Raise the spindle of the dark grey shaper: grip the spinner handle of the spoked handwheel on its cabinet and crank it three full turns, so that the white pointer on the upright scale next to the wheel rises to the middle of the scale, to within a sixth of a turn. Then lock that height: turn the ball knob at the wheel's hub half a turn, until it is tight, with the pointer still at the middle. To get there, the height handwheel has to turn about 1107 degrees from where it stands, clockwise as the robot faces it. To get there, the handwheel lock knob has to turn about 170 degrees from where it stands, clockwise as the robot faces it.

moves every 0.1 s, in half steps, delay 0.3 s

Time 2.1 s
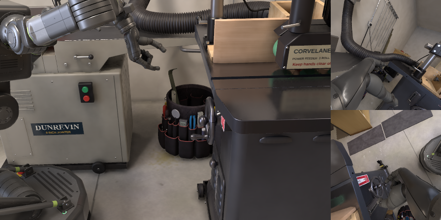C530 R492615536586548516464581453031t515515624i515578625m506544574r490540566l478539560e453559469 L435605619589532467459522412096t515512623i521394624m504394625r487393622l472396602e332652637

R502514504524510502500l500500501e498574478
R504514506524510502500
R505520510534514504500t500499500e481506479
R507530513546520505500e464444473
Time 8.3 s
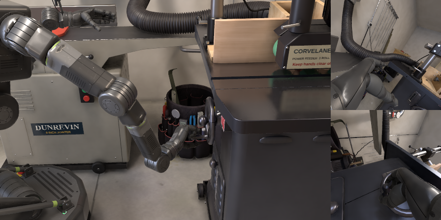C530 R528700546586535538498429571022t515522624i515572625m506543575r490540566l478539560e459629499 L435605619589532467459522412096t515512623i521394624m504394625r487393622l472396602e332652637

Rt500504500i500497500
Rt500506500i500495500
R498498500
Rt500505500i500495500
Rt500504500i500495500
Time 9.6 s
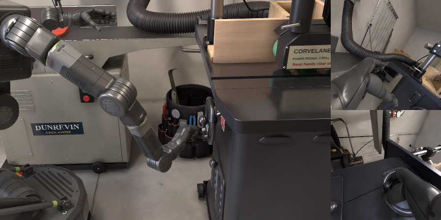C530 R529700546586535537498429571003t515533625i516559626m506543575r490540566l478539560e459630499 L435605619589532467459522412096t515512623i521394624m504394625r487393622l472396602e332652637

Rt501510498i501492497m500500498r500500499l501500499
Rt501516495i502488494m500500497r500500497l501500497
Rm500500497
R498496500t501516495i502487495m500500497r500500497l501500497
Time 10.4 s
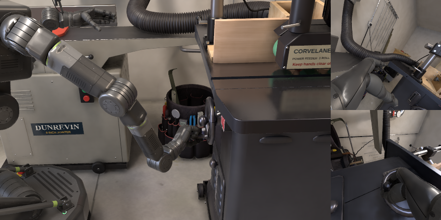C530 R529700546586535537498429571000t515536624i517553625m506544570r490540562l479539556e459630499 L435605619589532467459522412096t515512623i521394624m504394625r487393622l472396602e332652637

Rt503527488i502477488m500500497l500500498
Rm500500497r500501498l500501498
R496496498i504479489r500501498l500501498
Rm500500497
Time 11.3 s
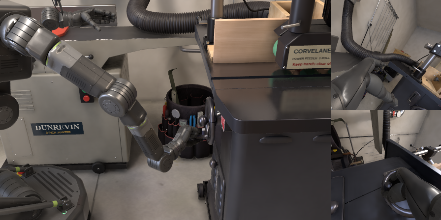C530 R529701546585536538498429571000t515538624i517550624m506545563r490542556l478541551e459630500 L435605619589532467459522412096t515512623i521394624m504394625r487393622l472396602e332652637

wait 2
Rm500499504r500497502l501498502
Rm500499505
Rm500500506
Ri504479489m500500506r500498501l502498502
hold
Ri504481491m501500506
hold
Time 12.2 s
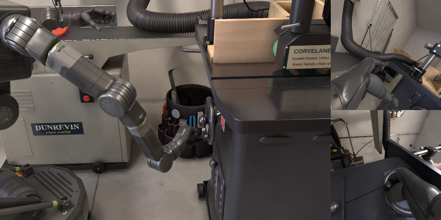C530 R529701546586535538498429571000t516539623i517551624m507544564r490538559l479538554e458631500 L435605619589532467459522412096t515512623i521394624m504394625r487393622l472396602e332652637

hold
Rm500498502l500500501
Rm499497502
Ri502488495
hold
Rm500497502
R498496502m501498502
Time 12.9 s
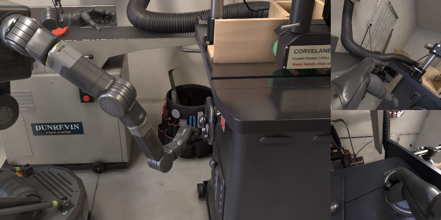C530 R529701546585536538498430571000t516540623i517552625m506542565r490538559l479538554e458631500 L435605619589532467459522412096t515512623i521394624m504394625r487393622l472396602e332652637

R498496504
R497494512
R496492524
R495486540
R494478550
R494466558e519472511
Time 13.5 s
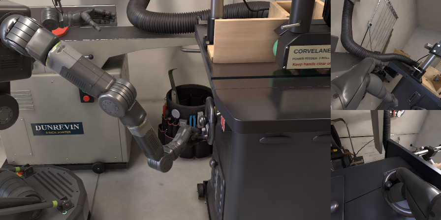C530 R529701548585536538498429571000t517540623i517553625m507541565r490538559l479538554e459631500 L435605619589532467459522412096t515512623i521394624m504394625r487393622l472396602e332652637

R494454558e524462508
R492442554
R493434546
R494430534i502488495m500503502
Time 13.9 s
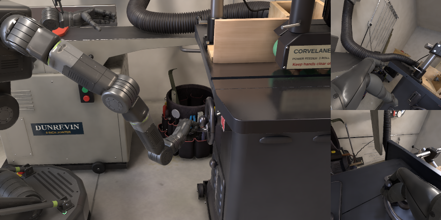C530 R529696558586535538498429571000t520542623i517553625m507540565r490538559l479538554e462626502 L435605619589532467459522411096t515512623i521394624m504394625r487393622l472396602e332652637

R492426522m500504502
R493422510m500505502
R494420500m500504503
R495422488t497520490m500502504
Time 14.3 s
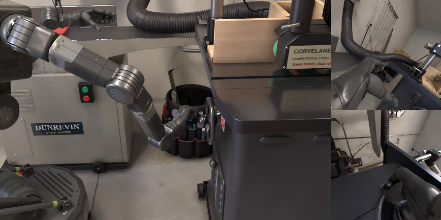C530 R529685563586535538498429571000t520543622i516554625m507542565r490538559l479538554e466617498 L435605619589532467459522412096t515512623i521394624m504394625r487393622l472396602e332652637

R494426477m500499504
R494432466e494450449
R495438456
R496446446
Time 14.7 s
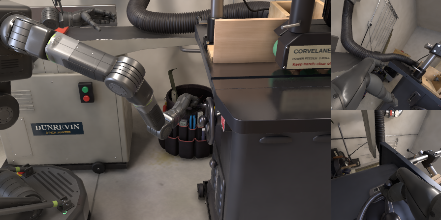C530 R529671560586535538498429571000t521544622i516554625m507544567r490538559l479538554e466607489 L435605619589532467459522412096t515512623i521394624m504394625r487393622l472396602e332652637

R496456440
R497466434
R497478430
R497492426
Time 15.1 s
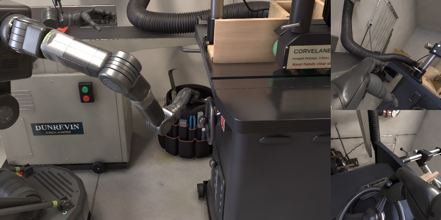C530 R529664552586535538498429571000t522544622i516555625m507543568r490538559l479538554e464599479 L435605619589532467459522412096t515512623i521394624m504394625r487393622l472396602e331652637

R497504426
R497516430 L496498500
R497528432
R496540440m500499498
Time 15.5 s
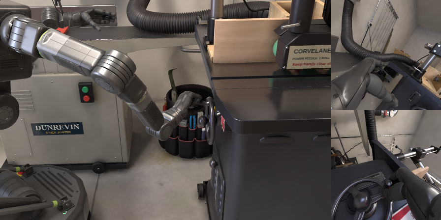C530 R530664538586535538497429570000t522547621i516557626m507543568r490538559l479538554e461597474 L435605619589532467459522412096t515512623i521394624m504394625r487393622l472396602e332652637

R496552448t495514492i503481493m500498497
R495562460t495512493i502487496m500498496
R494568472m500498497
R493572485m500499500
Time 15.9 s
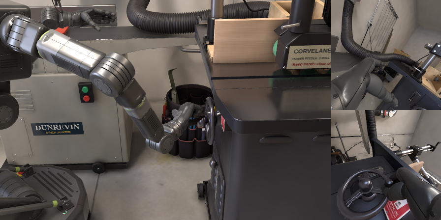C530 R530670528586534538497428570000t523550619i516559626m507542566r490538559l479538554e461601475 L435605619589532467459522412096t515512623i521394624m504394625r487393622l472396602e332652637

R492572501m500501503
R491572517498502500500 L498496500
R490570533 L498496502
R488564549
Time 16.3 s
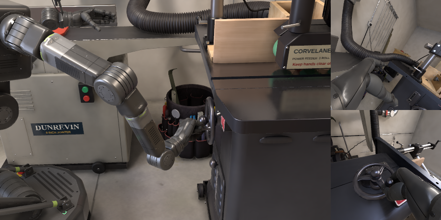C530 R531684524586535538498429570000t522551619i516559626m507540563r490538559l479538554e461612482 L435605619589532467459522412096t515512623i521394624m504394625r487393622l472396602e332652637

R488556561
R489544569m500502505
R489534575
R488520579i502490497
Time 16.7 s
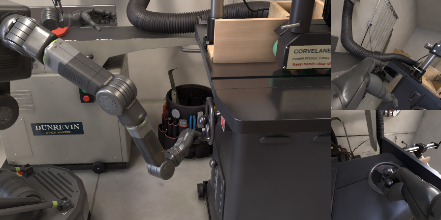C530 R530695529585536538498429570000t523549620i516556625m507540563r490538559l479538554e459625491 L435605619589532467459522412096t515512623i521394624m504394625r487393622l472396602e332652637

R490506580m501501505
R491490576m501501505
R491480574t495513493i501490496m501501505
R491468572
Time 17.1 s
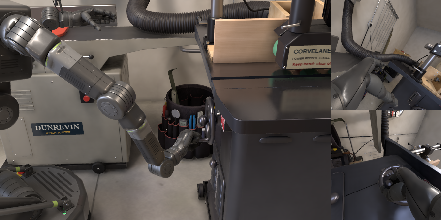C530 R530702544585535538498429570000t523547620i517555625m507541565r490538559l479538554e457632499 L435605620589532467459522411096t515512623i521394624m504394625r487393622l472396602e331652638

R491458568 L496498500
R492448558m499501500e528454500
R492440550m498502499
R493432542i502489496m498503499
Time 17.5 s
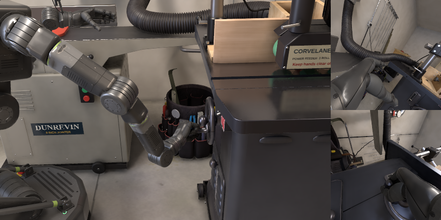C530 R530697557586535537498429570000t523546620i516555625m508541567r490538559l479538554e460628502 L435605619589532467459522412096t515512623i521394624m504394625r487393622l472396602e332652637

R492428531m498503500
R493424518m499502502
R493422508m501500505
R492422493 L496498500
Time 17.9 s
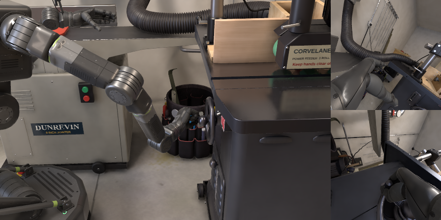C530 R529685563586535537499429571000t523546620i516555625m505544564r490538559l479538554e465618499 L435605619589532467459522412096t515512623i521394624m504394625r487393622l472396602e332652637

R493424483m502498503
R494428472m502498502
R495432462m502498502
R495440452m502499502
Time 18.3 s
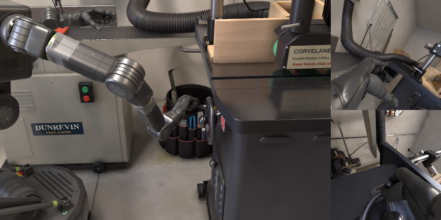C530 R529673561586536537499429571000t524546620i517555625m507542566r490538559l479538554e466608490 L435605619589532467459522412096t515512623i521394624m504394625r487393622l472396602e332652637

R496450450m501501502
R495464464m499503501
hold
hold
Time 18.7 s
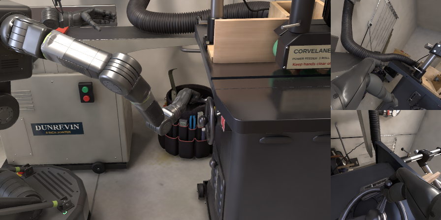C530 R529664552586536537498429571000t524546620i516555625m509540567r490538559l479538554e464601480 L435605619589532467459522412096t515512623i521394624m504394625r487393622l472396602e332652637

hold
R496482472
R496478446
R497484426
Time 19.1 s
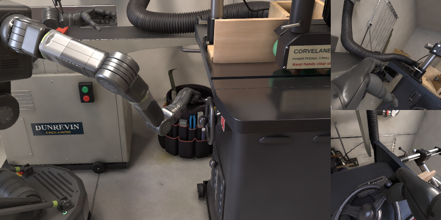C530 R529664551586536538498429571000t524545620i516555625m507542566r490538559l479538554e463600478 L435605619589532467459522412096t515512623i521394624m504394625r487393622l472396602e332652637

R497496426m499499500
R497510428
R497520430t494512494m499498500
R496534438i502486495
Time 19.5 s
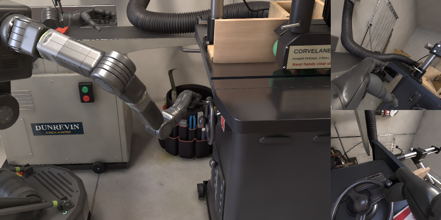C530 R530663539586535538498429570000t524547620i516557625m507542566r490538559l479538554e460598473 L435605619589532467459522412096t515512623i521394624m504394625r487393622l472396602e332652637

R498544444i502487496m501500501
R497556454t495509495m501502502
R497564464
R495570480
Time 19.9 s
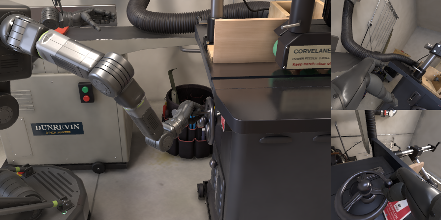C530 R530669530586535538498429570000t523549619i516559626m506540565r490538559l479538554e460600474 L435605619589532467459522412096t515512623i521394624m504394625r487393622l472396602e332652637

R494574494
R493574510i501490498
R492572526m499502504
R491566539
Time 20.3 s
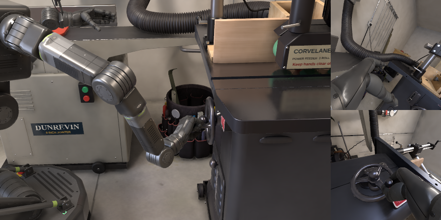C530 R530683524586535538498429570000t522550619i516559626m507541565r490538559l479538554e461610480 L435605619589532467459522412096t515512623i521394624m504394625r487393622l472396602e332652637

R492560552t494509495m499502505
R491552564i501493498
R491540572m501501506
R491526576
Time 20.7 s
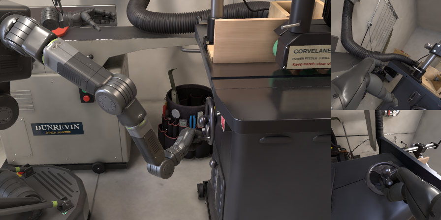C530 R530694528585535538498429570000t523548619i516556626m506542565r490538559l479538554e459624489 L435605619589532467459522412096t515512623i521394624m504394625r487393622l472396602e332652637

R490514578m501500501e501518544
R491500576i501494498
R491488576i501493498m501501499
R491474574
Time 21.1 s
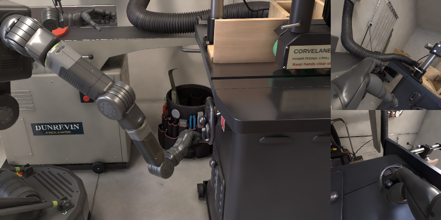C530 R530701540585536538498429570000t523546620i516555626m507541567r490538559l479538554e457631498 L435605619589532467459522411096t515512623i521394624m504394625r487393622l472396602e331652637

R491464570i501492498m501502501
R491452564i501491497m500502502
R492444556 L496498500
R493436546
